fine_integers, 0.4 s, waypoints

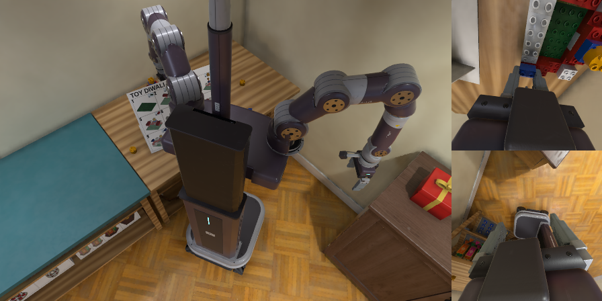R 144 -491 130, 0 0 -100, -94 -34 0, 94. L 377 468 70, 16 -7 -98, 45 89 1, 30. Base. Camera -558 -217 1148, 51 20 -83, 38 -93 0
14422,-49080,12983,-25693,17995,29,9400,37727,46773,6959,6876,28870,-522,3047,0,0,0

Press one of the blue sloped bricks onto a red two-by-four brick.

14489,-48982,13076,-25716,18011,26,9400,37715,46809,5302,6870,28905,-558,2048,-2,11,0
